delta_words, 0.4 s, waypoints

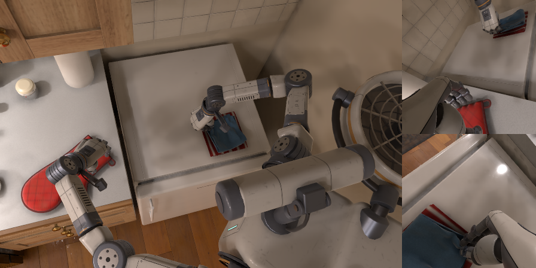R 198 1211 516, 46 87 18, -81 50 -32, 0, tips 16 39 126, 22 52 126, 4 48 126, -13 47 122, -27 49 109. L -178 1097 324, 0 100 -1, -44 -1 -90, 48, tips 15 -16 124, 21 -78 125, 4 -79 126, -13 -79 121, -28 -81 109. Camera 1252, 13 92 37, 99 -14 0

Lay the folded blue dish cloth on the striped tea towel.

R left 4 tipnear 1 ccw 3 tipleft 2t501514496i499492497m500496498r500501500l500500500 L right 0t500500500l500500500
